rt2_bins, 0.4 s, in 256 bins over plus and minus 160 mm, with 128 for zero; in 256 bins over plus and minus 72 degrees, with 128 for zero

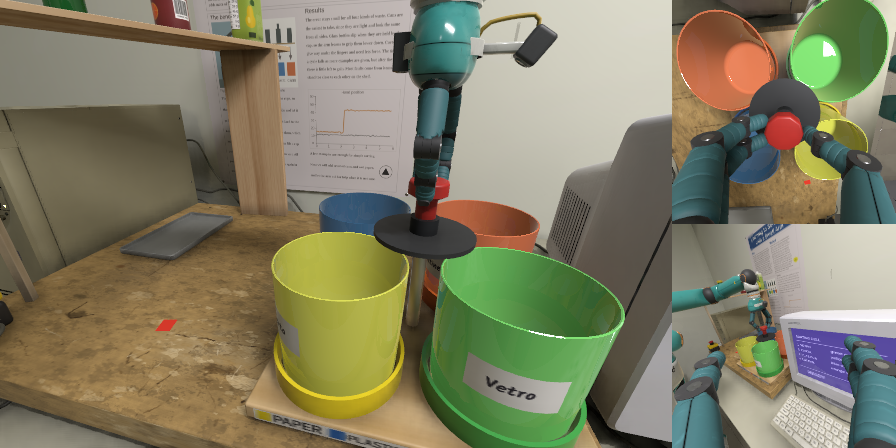R 346 -343 304, 54 84 -7, 83 -55 -13, 126, tips 0 -75 146, 12 74 147, -12 74 147. L 494 115 203, 1 -1 -100, -99 -16 -1, 35, tips 0 27 145, 12 -25 147, -12 -24 146. Base. Head 30 23. Camera 188 47 283, 80 46 -39, 50 -86 0

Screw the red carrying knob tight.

0 128 128 128 128 128 128 0 128 128 128 128 128 128 128 128 128 128 128 131 128 128 128 147 128 136 128 128 120 128 128 120 128 128 128 128 128 128
